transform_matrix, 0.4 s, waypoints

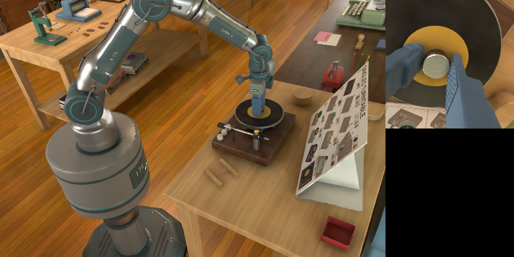R 590 241 107, 2 12 -99, 15 98 12, 33. Base. Camera 662 -810 876, -24 73 -63, 97 23 -10
matrix: -0.988 0.150 0.020 0.590 0.152 0.981 0.123 0.241 -0.001 0.124 -0.992 0.107; gripper: 0.033
base: 0.000 0.000 0.000

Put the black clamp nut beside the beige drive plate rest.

matrix: -0.680 -0.728 -0.090 0.577 -0.733 0.675 0.083 0.236 0.000 0.122 -0.992 0.106; gripper: 0.023
